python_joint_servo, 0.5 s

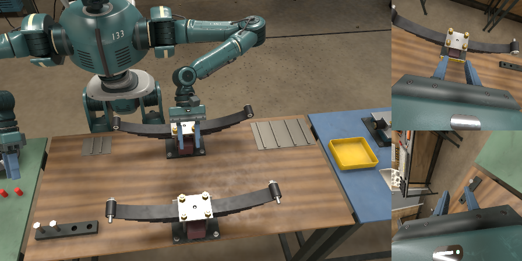R joints 110 65 -108 123 -123 62 -64, 520 -255 264, 70 4 -71, -52 -66 -55, 35. L joints 119 69 -118 133 -126 64 -106, 475 258 260, 71 -1 -71, -1 -100 0, 39. Torso joints 464. Base. Camera 1030 195 1004, -63 9 -77, 14 99 1
right.servo_j([1.912, 1.131, -1.880, 2.147, -2.144, 1.084, -1.109])
right.gripper.move(0.035)
left.servo_j([2.083, 1.200, -2.066, 2.321, -2.201, 1.116, -1.857])
left.gripper.move(0.039)
torso.move(0.464)
base.move(0.000, 0.000, 0.000)

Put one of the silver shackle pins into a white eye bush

right.servo_j([1.694, 1.039, -1.762, 1.948, -2.195, 0.968, -0.196])
right.gripper.move(0.031)
left.servo_j([2.084, 1.200, -2.066, 2.320, -2.200, 1.116, -1.858])
